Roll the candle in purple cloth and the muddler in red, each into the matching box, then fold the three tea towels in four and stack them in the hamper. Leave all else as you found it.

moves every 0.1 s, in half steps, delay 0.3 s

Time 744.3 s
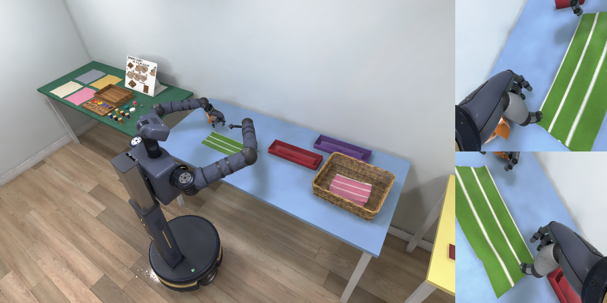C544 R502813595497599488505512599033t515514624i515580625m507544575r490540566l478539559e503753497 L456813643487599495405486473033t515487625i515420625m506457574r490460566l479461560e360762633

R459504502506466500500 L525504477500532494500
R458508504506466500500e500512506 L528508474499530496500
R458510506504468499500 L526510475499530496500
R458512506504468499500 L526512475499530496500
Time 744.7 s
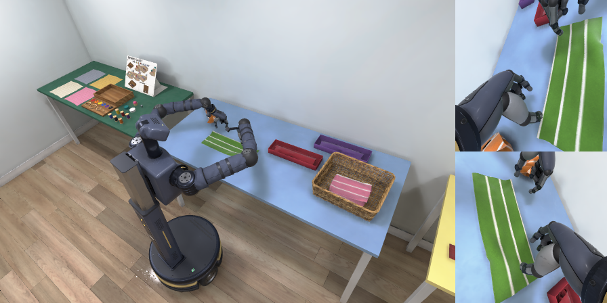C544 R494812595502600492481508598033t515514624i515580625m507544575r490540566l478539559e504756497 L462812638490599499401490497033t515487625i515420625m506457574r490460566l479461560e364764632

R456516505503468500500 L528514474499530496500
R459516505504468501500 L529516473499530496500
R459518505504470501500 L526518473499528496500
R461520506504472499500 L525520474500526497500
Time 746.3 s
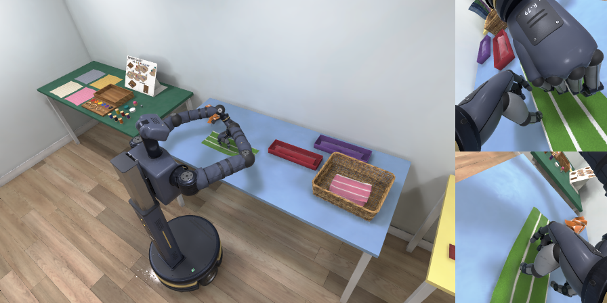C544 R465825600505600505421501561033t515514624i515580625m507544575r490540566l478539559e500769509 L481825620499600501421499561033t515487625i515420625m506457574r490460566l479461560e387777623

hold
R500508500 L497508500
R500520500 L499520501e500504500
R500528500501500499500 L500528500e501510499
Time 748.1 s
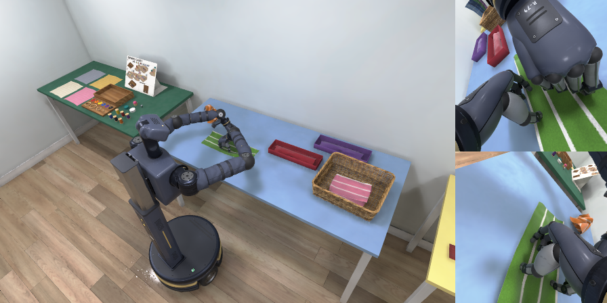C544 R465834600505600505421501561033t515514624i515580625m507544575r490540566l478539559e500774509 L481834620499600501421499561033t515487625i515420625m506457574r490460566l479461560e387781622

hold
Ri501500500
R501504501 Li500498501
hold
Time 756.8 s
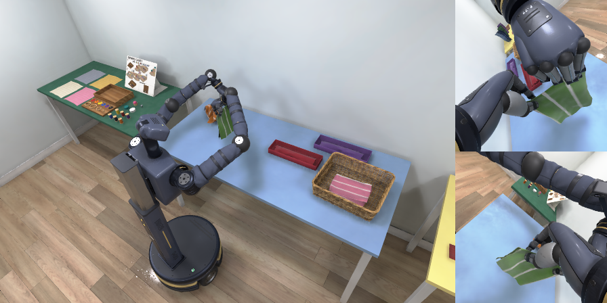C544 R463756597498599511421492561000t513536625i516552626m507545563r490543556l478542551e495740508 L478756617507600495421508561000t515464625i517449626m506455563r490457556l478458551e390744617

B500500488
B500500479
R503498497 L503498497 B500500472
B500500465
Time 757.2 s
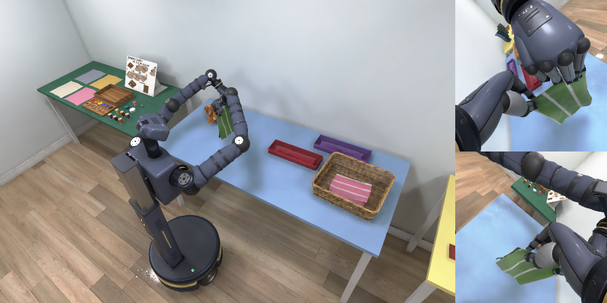C544 R464756597498599510421492561000t513536625i516552626m507545563r490543556l478542551e495740508 L479756616507600495422508561000t515464625i517449626m506455563r490457556l478458551e391744617

B500500458
L500500497 B500500450
R500500497 B500500444
L503500497 B500500439
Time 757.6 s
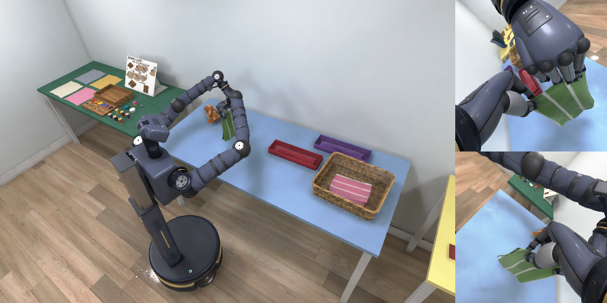C544 R472756588499599511427492568000t513536625i516552626m507545563r490543556l478542551e495740498 L490756606507600495427508568000t515464625i517449626m506455563r490457556l478458551e400744615

B500500434
B500500430
B500500426
B500500422
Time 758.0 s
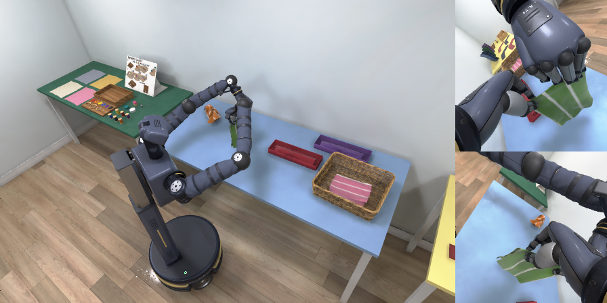C544 R486756569501599511440492580000t512536625i517552626m507545563r490543556l478542551e493740478 L506756584505600494440508580000t515464625i517449626m506455563r490457556l478458551e418744609

R500500497 B500500419
Rt504513496 B500500417
B500500416
L499498499 B500500415
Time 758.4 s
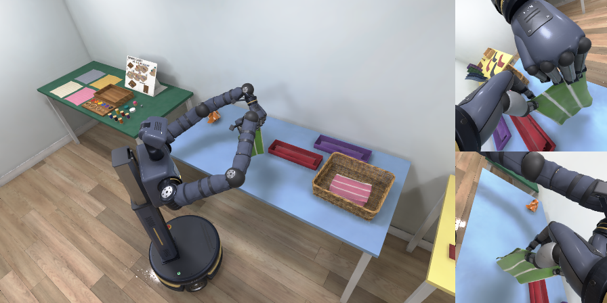C544 R498756542503599510460492591000t512536625i517552626m507545563r490543556l478542551e486740452 L522756552504600493460508591000t515464625i517449626m506455563r490457556l478458551e441744596

R497498500 B500500415
B500500416
B500500418
B500500420
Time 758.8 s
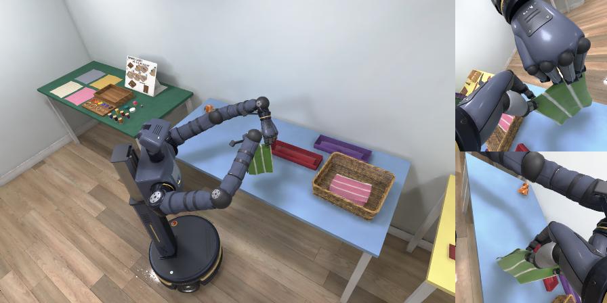C544 R505756509505599509484492598000t512537625i517552626m507545563r490543556l478542551e470740425 L530756513502600492484508598000t515464625i517449626m506455563r490457556l478458551e463744576

L499500501 B500500423
B500500427
B500500431
B500500436
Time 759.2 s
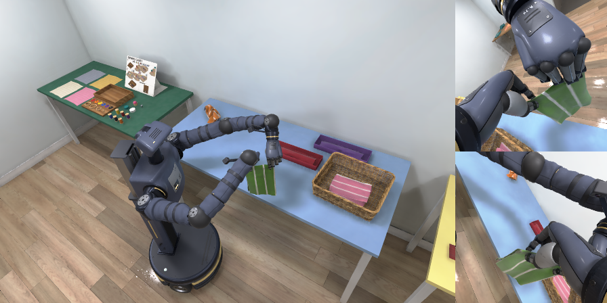C544 R503756477507599508508492599000t512537625i517552626m507545563r490543556l478542551e449740404 L528756475500600492508508599000t515464625i517449626m506455563r490457556l478458551e478743551

B500500442
R500500503 B500500448
B500500455
L501500504 B500500461
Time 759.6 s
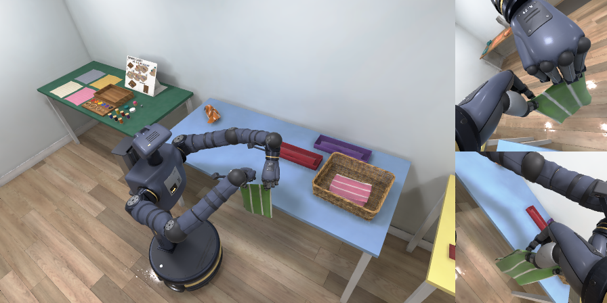C544 R496756451509599506528492596000t512537625i517552626m507545563r490543556l478542551e427740390 L520756444498600492528508596000t515464625i517449626m506455563r490457556l478458551e487744529

B500500468
B500500476
R500498503 B500500484
R501498504 L501498504 B500500491
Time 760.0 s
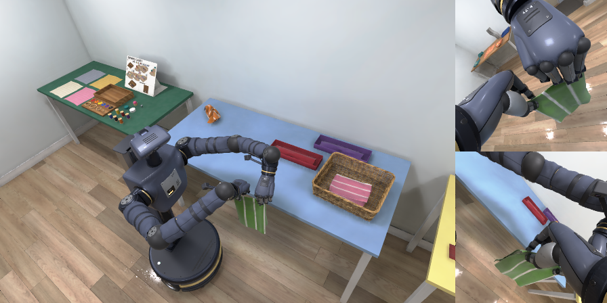C544 R488756436510599505540492591000t511537625i517552625m507545563r490543556l478542551e411740384 L511756426497600492540508591000t515464625i517448626m506455563r490457556l478458551e489744513

B501500497
B505500501
B511500501
B516500501
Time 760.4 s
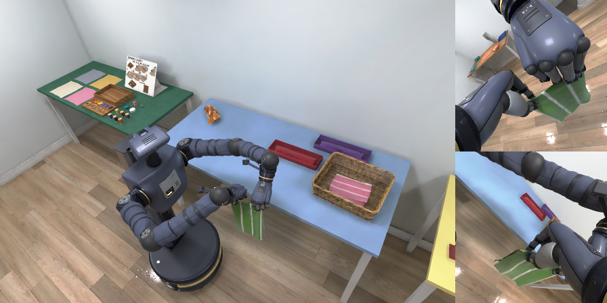C544 R485756431510599505544492589000t511537625i517552625m507545563r490543556l478542551e405740382 L508756420497600492544508589000t516464625i517448626m506455563r490457556l478458551e490744506

B522500500
B527500500
B533500500
B538500501
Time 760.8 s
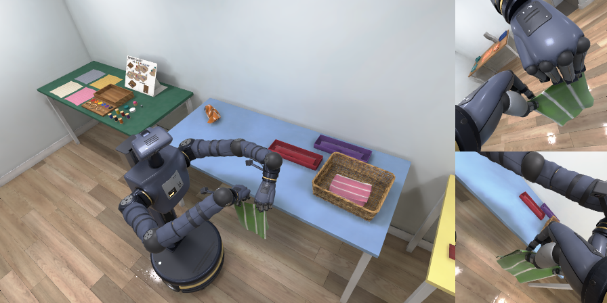C544 R490756429510599504544492590000t511537625i517552625m507545563r490543556l478542551e408740380 L512756418497600492544508589000t515464625i517448626m506455563r490457556l478458551e494744504

B543500501
B547500501
B551500500
B555500500
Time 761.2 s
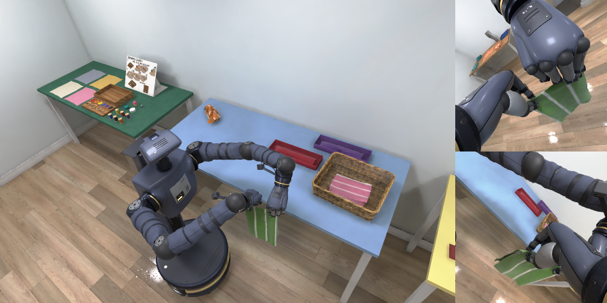C544 R502756421510599504544492590000t511537625i517552625m507545563r490543556l478542551e420740373 L525756410497600492544508590000t516464625i517448626m506455563r490457556l478458551e505744497

B558500500
B562500501
B565500501
B567500501
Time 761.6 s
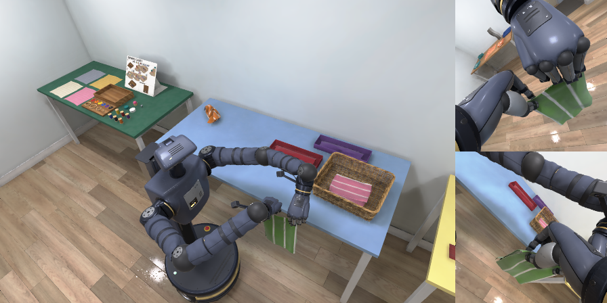C544 R521756409510599504544492590000t511537625i517552625m507545563r490543556l478542551e438740361 L544756398497600492544508590000t516464625i517448626m506455563r490457556l478458551e523744486

B569500500
B571500500
B572500500
B573500501
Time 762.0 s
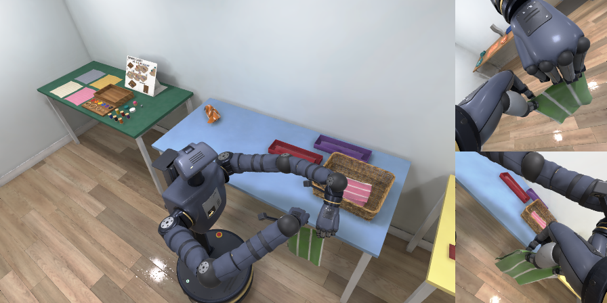C544 R546756394510599504543492590000t511537625i517552625m507545563r490543556l478542551e462740346 L568756383497600492544508590000t516464625i517448626m506455563r490457556l478458551e547744471

B573500501
B573500501
B572500500
B571500500
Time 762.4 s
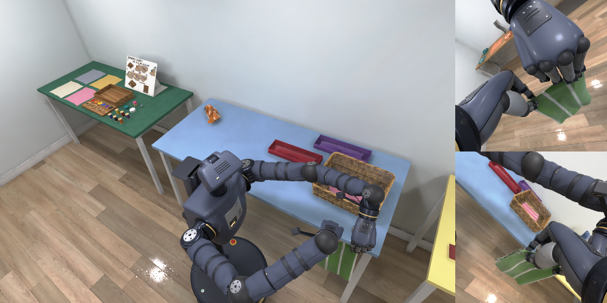C544 R572756377510599504543492590000t511537625i517552625m507545563r490543556l478542551e488740330 L595756366497600492543508590000t515464625i517448626m506455563r490457556l478458551e573744454

B569500501
R499500501 B567500501
B565500501
B562500500
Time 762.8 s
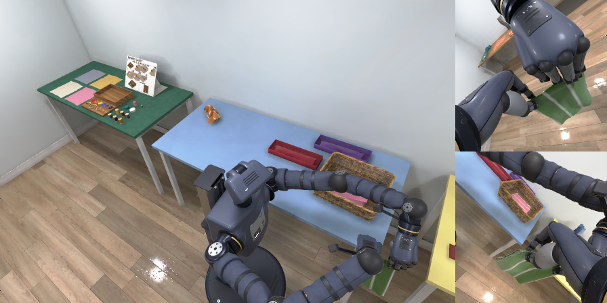C544 R598756361510599505543492590000t511537625i517552625m507545563r490543556l478542551e515740313 L621756350497600492543508590000t515464625i517448626m506455563r490457556l478458551e599744438

B559500500
B556500500
B552500501
B547500501
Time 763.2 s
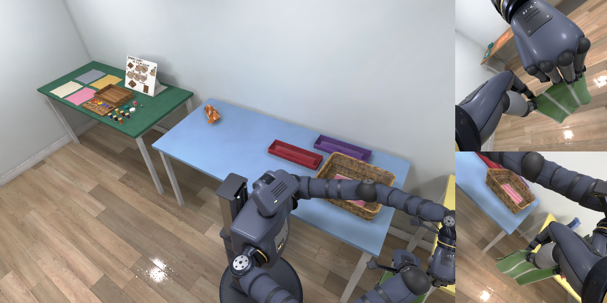C544 R622756346510599505543492590000t511537625i517552625m507545563r490543556l478542551e539740298 L645756335497600492543508590000t516464625i517448626m506455563r490457556l478458551e623744423

B543500500
B538500500
B533500500
B528500500
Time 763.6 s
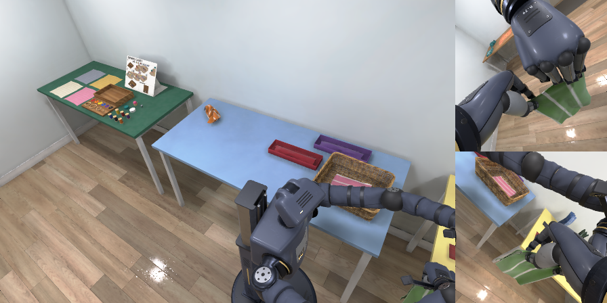C544 R641756335510599505543492590000t511537625i517552625m507545563r490543556l478542551e558740286 L663756324497600492543508590000t516464625i517448626m506455563r490457556l478458551e642744411

B523500500
B517500500
B512500500
hold
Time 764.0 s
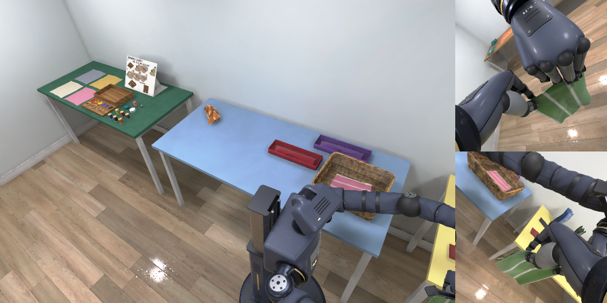C544 R652756327510599505543492590000t511537625i517552625m507545563r490543556l478542551e570740278 L675756316497600492543508590000t516464625i517448626m506455563r490457556l478458551e655744403

B502500503
B500500509
B501500518
B502500528
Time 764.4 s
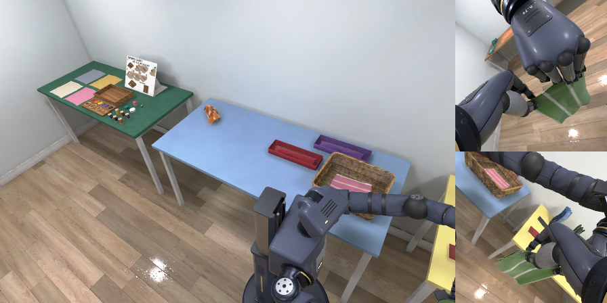C544 R656756325510599505543492590000t511537625i517552625m507545563r490543556l478542551e575740275 L678756314497600492543508590000t516464625i517448626m506455563r490457556l478458551e659744401

R503500503 B502500537
R503500503 L504500504 B503500545
B503500553
R500500503 B504500560
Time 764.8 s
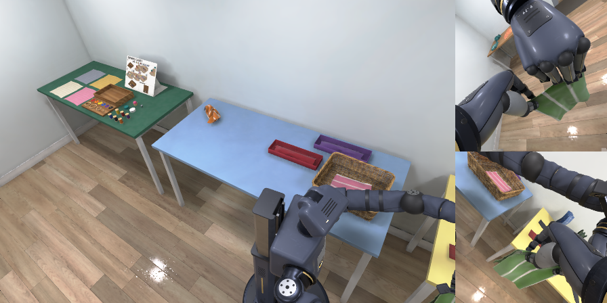C544 R660756332510599505537492592000t511537625i517552625m507545563r490543556l478542551e581740277 L683756323498600492537508592000t515464625i517448626m506455563r490457556l478458551e659744406

L500500503 B504500566
R500500503 B505500571
B505500575
B505500579
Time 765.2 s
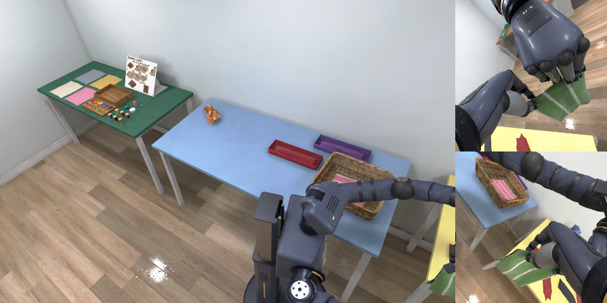C544 R670756352509599507522492597000t512537625i517552626m507545563r490543556l478542551e600740284 L694756346499600492522508597000t515464625i517448626m506455563r490457556l478458551e657744423

B505500582
B505500583
L499500501 B506500583
R499498501 B506500582
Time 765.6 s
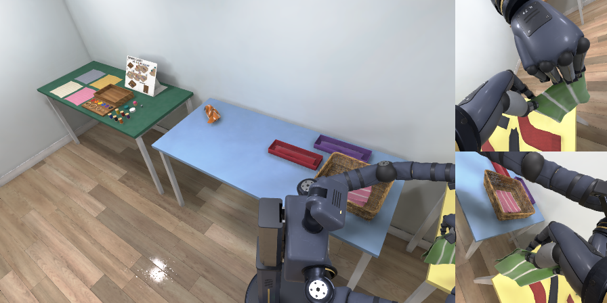C544 R678756381507599508499492600000t512537625i517552626m507545563r490543556l478542551e625740298 L703756381501600492499508600000t515464625i517448626m506455563r490457556l478458551e649744447

B505500581
B505500578
B505500573
R499500499 B505500568
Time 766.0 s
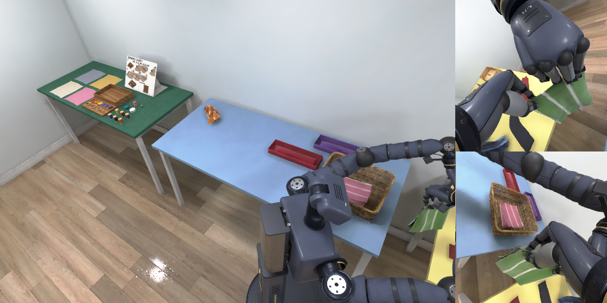C544 R679756414504599510475492596000t512537625i517552626m507545563r490543556l478542551e647740321 L703756420503600492475508596000t515464625i517448626m506455563r490457556l478458551e635744471

B504500563
R500500497 B504500556
L500498497 B503500548
B503500540
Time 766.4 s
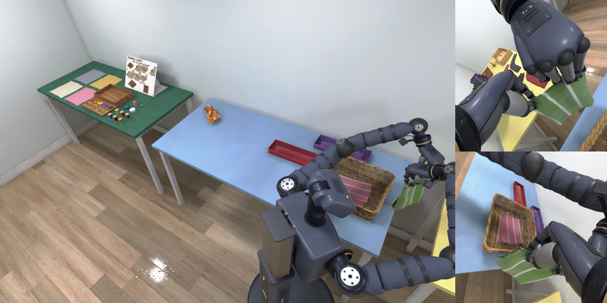C544 R673756442502599510455492589000t512537625i517552626m507545563r490543556l478542551e663740345 L695756453504600493455509589000t515464625i517448626m506455563r490457556l478458551e618744489

B502500532
R501500496 B502500523
B501500513
R501498496 L501500496
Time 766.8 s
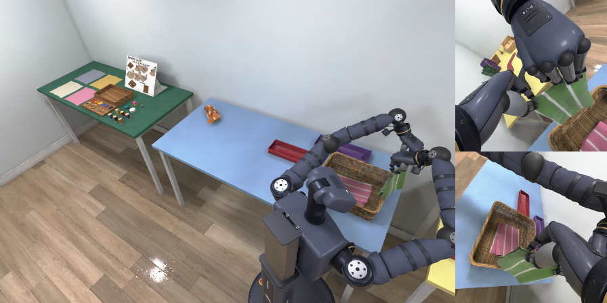C544 R666756459501599511443492582000t512537625i517552626m507545563r490543556l478542551e670740363 L687756473505600493443509582000t515464625i517448626m506455563r490457556l478458551e604744498

hold
hold
R500500500
hold
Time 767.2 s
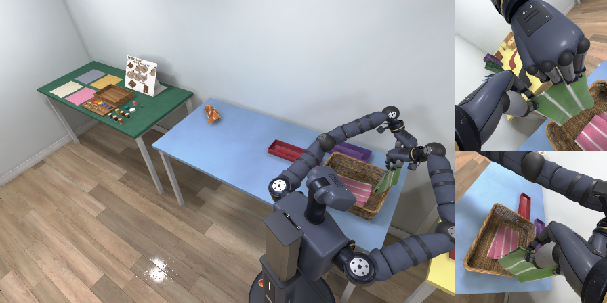C544 R664756462501599511440492580000t512537625i517552626m507545563r490543556l478542551e672740368 L684756478506600494440509580000t515464625i517448626m506455563r490457556l478458551e599744501

hold
hold
hold
hold
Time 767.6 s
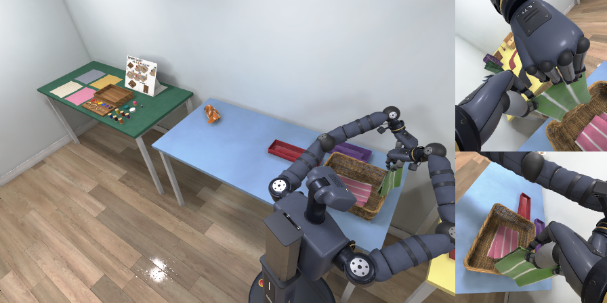C544 R664756462501599511440492580000t512537625i517552626m507545563r490543556l478542551e672740368 L685756477505600494440508580000t515464625i517448626m506455563r490457556l478458551e599744500

hold
hold
hold
hold
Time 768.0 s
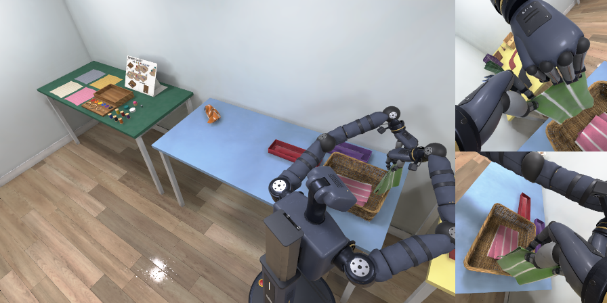C544 R665756462501599511440492580000t512537625i517552626m507545563r490543556l478542551e671740368 L685756477505600494440508580000t515464625i517448626m506455563r490457556l478458551e600744500

hold
hold
hold
hold
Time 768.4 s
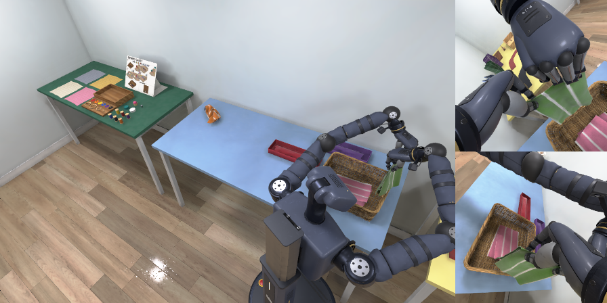C544 R665756462501599511440492580000t512537625i517552626m507545563r490543556l478542551e671740368 L685756477506600494440508580000t515464625i517448626m506455563r490457556l478458551e600744500

hold
hold
hold
hold
